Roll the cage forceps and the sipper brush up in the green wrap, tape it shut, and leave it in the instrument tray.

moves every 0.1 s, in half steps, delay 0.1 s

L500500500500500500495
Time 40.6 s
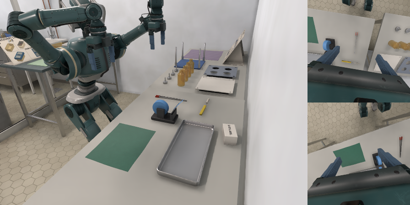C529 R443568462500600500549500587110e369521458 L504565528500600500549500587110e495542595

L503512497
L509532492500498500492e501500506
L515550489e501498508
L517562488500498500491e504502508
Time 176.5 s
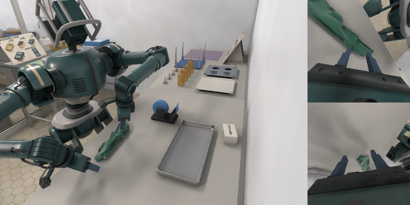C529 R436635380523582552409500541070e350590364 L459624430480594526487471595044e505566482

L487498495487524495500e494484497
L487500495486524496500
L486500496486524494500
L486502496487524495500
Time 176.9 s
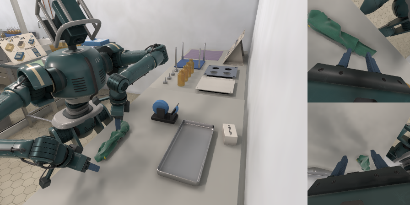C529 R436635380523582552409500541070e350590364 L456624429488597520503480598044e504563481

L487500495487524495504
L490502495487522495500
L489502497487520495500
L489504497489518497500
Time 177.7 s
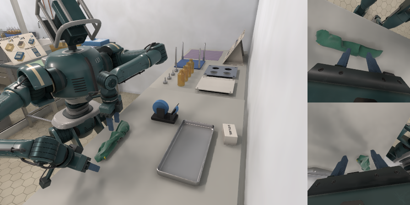C529 R436635380523582552409500540070e350590364 L451625427498600505532496595051e502562480

L493506498492514497495
L493504498493512498500
L494504497493512498500
hold
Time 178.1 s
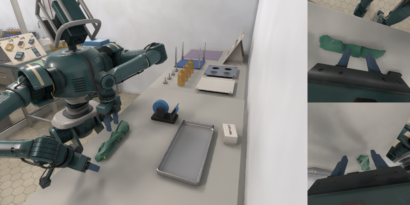C529 R436635380523582552409500541070e350590364 L450626427500600500541500591046e502562480

hold
hold
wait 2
L499506499
L499512499
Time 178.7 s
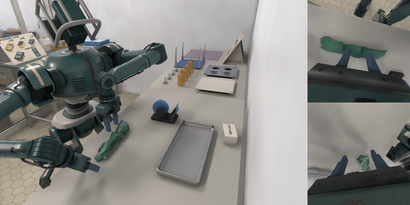C529 R436635380523582552409500541070e350590364 L450627427500600500540500591046e502562480

L499518501
L499522501
L500524503
L501524501
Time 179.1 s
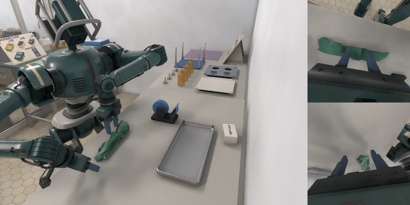C529 R436635380523582552409500541070e350590364 L450631427500600500541500591046e503564479

L500524503
L500522503
L500520503
L501514501
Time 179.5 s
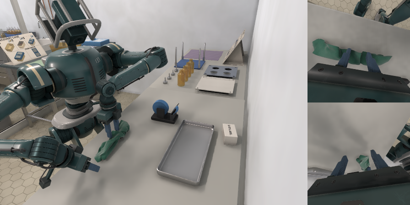C529 R436635380523582552409500541070e350590364 L450636427500600500540500591046e503567479

L501508501
hold
hold
hold
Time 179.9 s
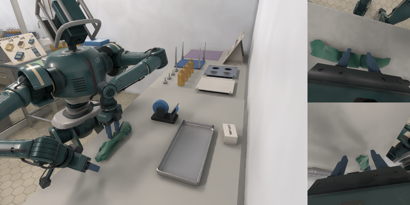C529 R436635380523582552409500541070e350590364 L450637427500600500540500591046e503567479

hold
hold
L499500499500500500495
hold
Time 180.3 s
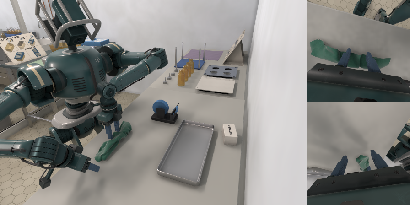C529 R436635380523582552409500541070e350590364 L450637427500600500540500591041e503567479

L500500500500500500495
hold
L500500500500500500495
hold
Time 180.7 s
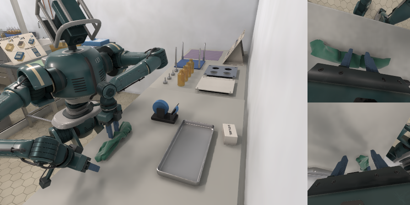C529 R436635380523582552409500541070e350590364 L450637427500600500540500591031e503567479

L500500500500500500495
hold
L500500500500500500495
hold
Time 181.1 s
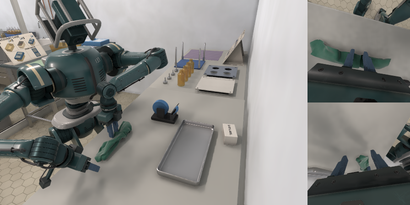C529 R436635380523582552409500541070e350590364 L450637427500600500540500591021e503567479

L500500500500500500495
hold
L500500500500500500495
hold
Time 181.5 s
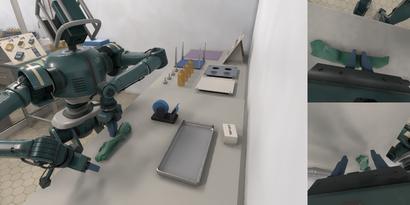C529 R436635380523582552409500541070e350590364 L450637427500600500540500591011e503567479

L500500500500500500497
hold
L500500500500500500497
hold
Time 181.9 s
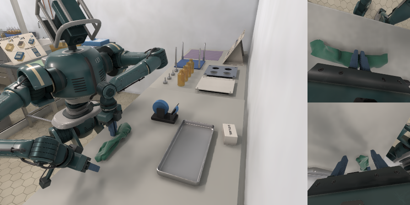C529 R436635380523582552409500541070e350590364 L450637427500600500540500591002e503567479

hold
hold
L500500500500500500497
hold
hold
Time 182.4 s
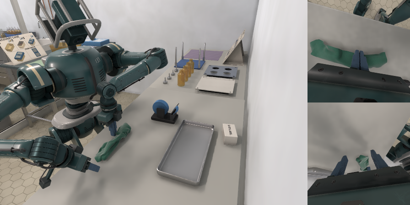C529 R436635380523582552409500541070e350590364 L450637427500600500540500591001e503567479

L500500500500500500505
hold
hold
hold
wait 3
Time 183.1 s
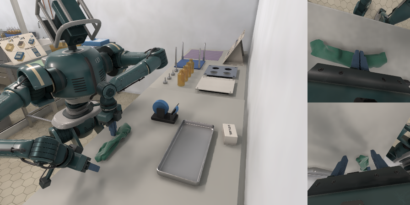C529 R436635380523582552409500541070e350590364 L450637427500600500540500591001e503567479

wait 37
L500498500
L500494500
L501490499
L501490499
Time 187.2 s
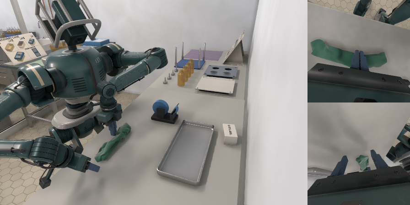C529 R436635380523582552409500541070e350590364 L450636427500600500540500591001e503567479

L501488499
L501486499
L503486500
L503486500
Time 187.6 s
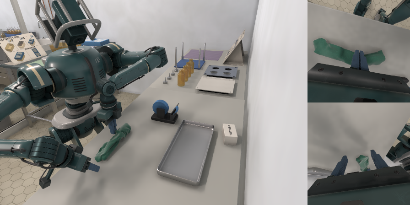C529 R436635380523582552409500541070e350590364 L451633427500600500540500591001e503565480

L501486499
L501486499
L501488499
L503490500
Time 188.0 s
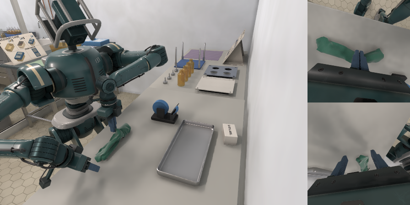C529 R436635380523582552409500541070e350590364 L451630427500600500540500591001e503564480

L501492499
L501492499
hold
hold
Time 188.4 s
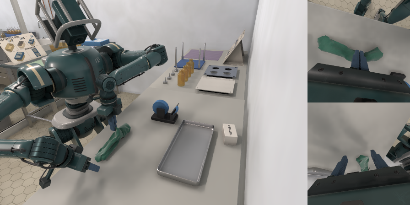C529 R436635380523582552409500541070e350590364 L451629427500600500540500591001e503563480

hold
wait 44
L504494499
L507488496
L510486493
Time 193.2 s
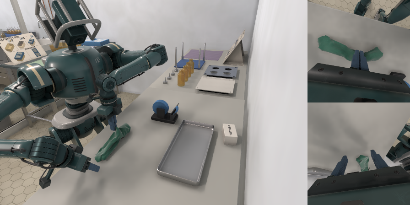C529 R436635380523582552409500541070e350590364 L452628426500600500540500591001e503563481

L510486493
L510486493
L509486495
L510486496
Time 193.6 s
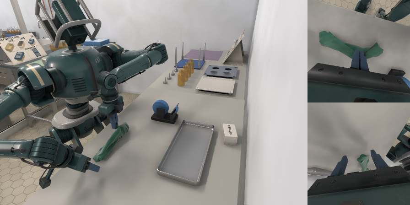C529 R436635380523582552409500541070e350590364 L454625425500600500540500591001e503562481

L512488495
L512492492
L512494492
L513496494
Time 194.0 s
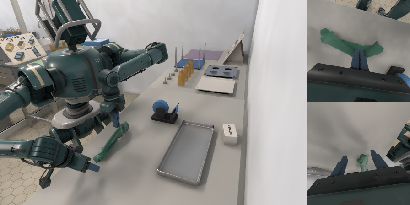C529 R436635380523582552409500541070e350590364 L456623424500600500540500591001e504561482

L515496492
L515498492
L515498492
L515498492
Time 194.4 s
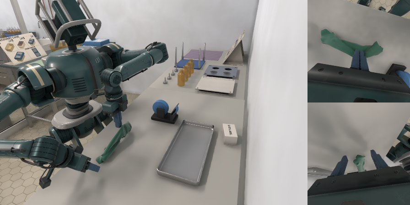C529 R436635380523582552409500541070e350590364 L459622422500600500540500591001e504562483

L515498492e500494503
L513498494
L512496492
L515496492
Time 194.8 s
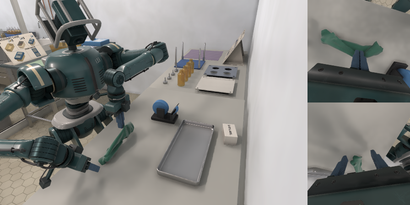C529 R436635380523582552409500541070e350590364 L462622421500600500540500591001e504561483

L515496492
hold
hold
hold
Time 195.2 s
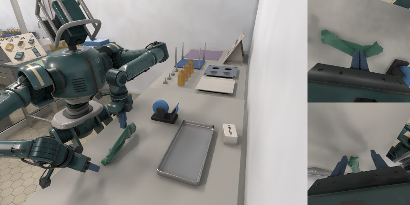C529 R436635380523582552409500541070e350590364 L464621420500600500540500591001e504561483

hold
hold
hold
hold
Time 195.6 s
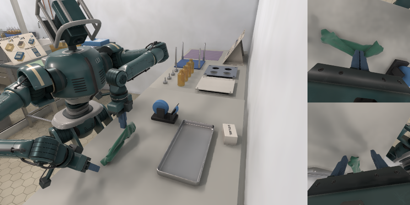C529 R436635380523582552409500541070e350590364 L464621420500600500540500591001e504561483

hold
hold
hold
hold
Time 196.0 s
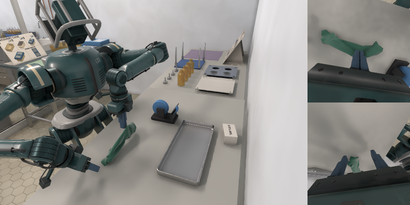C529 R436635380523582552409500541070e350590364 L464621420500600500540500591001e504561483

hold
hold
hold
hold
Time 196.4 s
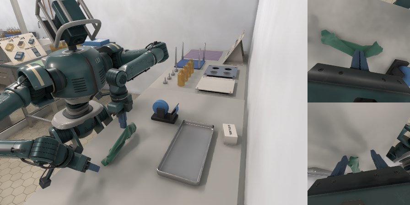C529 R436635380523582552409500541070e350590364 L464621420500600500540500591001e504561483

hold
hold
hold
hold
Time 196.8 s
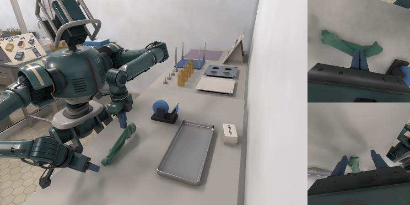C529 R436635380523582552409500541070e350590364 L464621420500600500540500591001e504561483

hold
hold
hold
hold
